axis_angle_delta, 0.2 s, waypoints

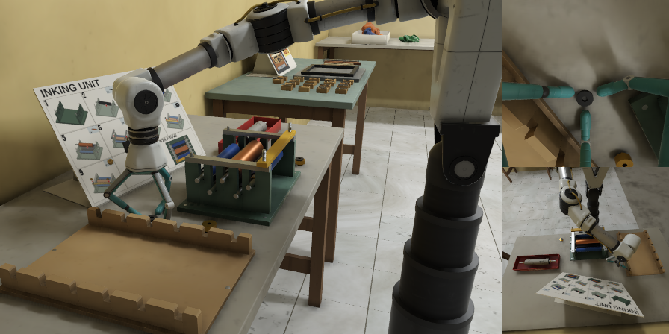R 610 80 -21, 0 0 -100, -90 -44 0, 36, tips 0 -24 167, 21 12 167, -21 12 167. Camera 179 836 457, 24 -90 -37, -97 -26 0

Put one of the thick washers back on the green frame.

position: 0.0 0.0 -0.3; gripper: 3.6; thumb: 0.0 0.0 0.1; index: 0.0 0.0 0.0; middle: 0.0 -0.1 0.0
